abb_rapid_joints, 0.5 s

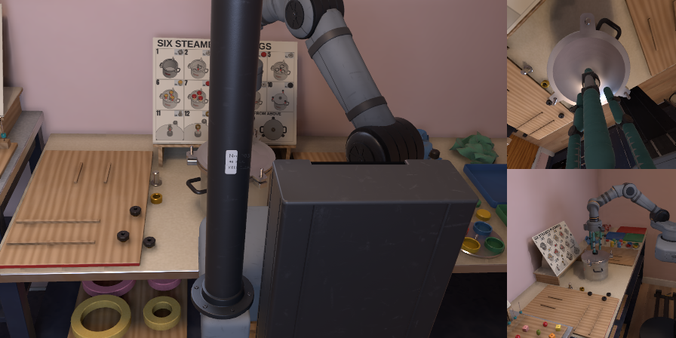R joints 50 -79 44 74 -20 73 0, 554 94 215, 0 0 -100, 14 -99 0, 50. Torso joints 810. Base. Camera -600 219 864, 83 -12 -54, -11 -99 7
MoveAbsJ [50.0,-78.6,44.2,73.6,-20.4,73.3,0.3], vmax, fine, tool0;
g_MoveTo 50.4;
Set_torso [809.8];
Set_base [0.0,0.0,0.0];

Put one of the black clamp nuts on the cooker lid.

MoveAbsJ [48.1,-76.5,41.5,72.9,-22.0,77.7,-1.4], vmax, fine, tool0;
Set_base [0.0,0.2,0.0];
